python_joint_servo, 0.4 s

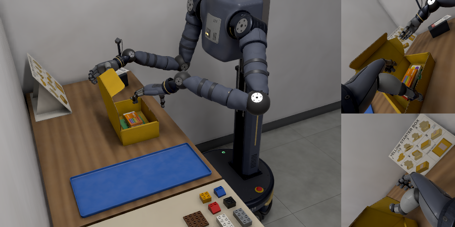R joints 12 8 2 101 41 -40 64, 644 -171 992, 54 84 -11, 82 -55 -18, 56, tips 15 11 125, 21 82 126, 4 82 126, -12 82 121, -27 84 109. L joints 31 50 -49 121 39 -42 19, 499 101 933, 28 -24 -93, -68 64 -37, 96, tips 51 12 118, 22 -111 122, 4 -96 125, -13 -101 122, -30 -114 95. Torso joints 728. Base. Camera 941 1440 1733, -32 -79 -52, -91 41 -5
right.servo_j([0.212, 0.143, 0.034, 1.763, 0.708, -0.697, 1.123])
right.gripper.move(0.056)
right.move_thumb(0.015, 0.011, 0.125)
right.move_index(0.021, 0.082, 0.126)
right.move_middle(0.004, 0.082, 0.126)
right.move_ring(-0.012, 0.082, 0.121)
right.move_little(-0.027, 0.084, 0.109)
left.servo_j([0.533, 0.875, -0.855, 2.120, 0.679, -0.729, 0.324])
left.gripper.move(0.096)
left.move_thumb(0.051, 0.012, 0.118)
left.move_index(0.022, -0.111, 0.122)
left.move_middle(0.004, -0.096, 0.125)
left.move_ring(-0.013, -0.101, 0.122)
left.move_little(-0.030, -0.114, 0.095)
torso.move(0.728)
base.move(0.000, 0.000, 0.000)

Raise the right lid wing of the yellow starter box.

right.servo_j([0.211, 0.143, 0.034, 1.766, 0.708, -0.697, 1.123])
right.move_ring(-0.012, 0.083, 0.121)
left.servo_j([0.775, 0.982, -1.079, 1.956, 1.286, -0.556, -0.207])
left.gripper.move(0.076)
left.move_thumb(0.015, 0.004, 0.124)
left.move_index(0.021, -0.091, 0.125)
left.move_middle(0.004, -0.076, 0.125)
left.move_ring(-0.012, -0.081, 0.122)
left.move_little(-0.028, -0.099, 0.105)
